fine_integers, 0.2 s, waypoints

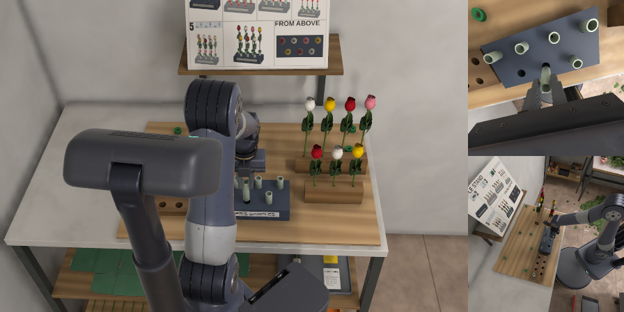R 282 -303 943, 0 0 -100, -71 -71 0, 19. Base. Camera -423 293 2014, 54 -43 -72, -66 -75 -5
28162,-30289,94325,-29002,11999,26,1866,0,0,0

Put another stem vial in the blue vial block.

28167,-30231,93862,-29017,12017,-1,1325,-1,0,0
